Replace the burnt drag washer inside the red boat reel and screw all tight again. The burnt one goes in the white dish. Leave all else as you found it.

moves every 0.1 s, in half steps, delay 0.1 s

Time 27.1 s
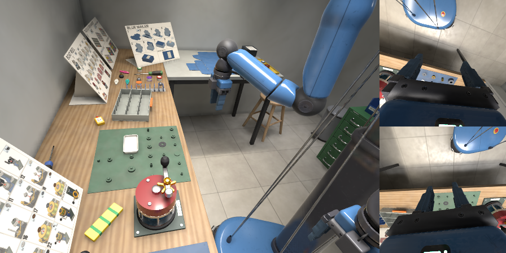C538 R539616435500600499534499406046e602577390 L587615289500600500534500406094e662572298

L592512506
L587510507
L569508506
L545506505
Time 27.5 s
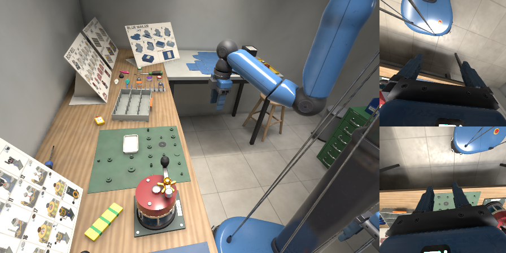C538 R539616435500600500534500406046e602577390 L606618291500600500534500406094e683560303

L520504502
L504502499
hold
hold
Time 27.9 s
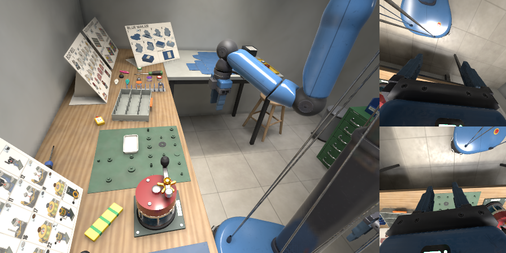C538 R539616435500600500534500406046e602577390 L611618291500600500534500406094e689556305

hold
B501496499
B503490499
B505482498
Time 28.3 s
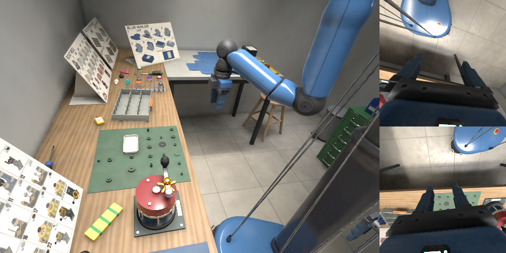C538 R538616436500600500534500406046e601577392 L610618292500600500534500406094e688556306

B507475496
B509468495
B511463495
R498502504 B513457494
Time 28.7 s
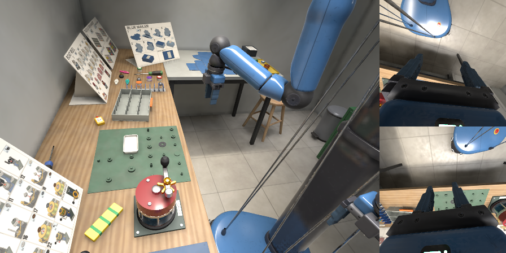C538 R532616447500600500533500405046e596577400 L602618302500600500533500405094e682556313

B514451493
B515446492
B516443492
R498502504500500500500 B517440492
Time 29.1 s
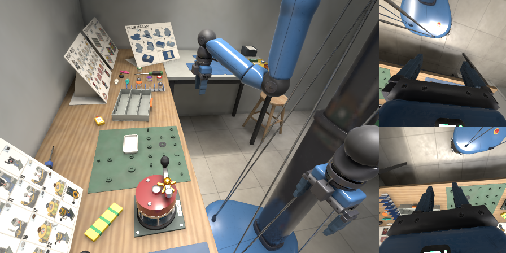C538 R519616471500600500530500405046e580577424 L585618324500600500530500405094e664556335

B518436491
B519434490
B519434490
B518434491
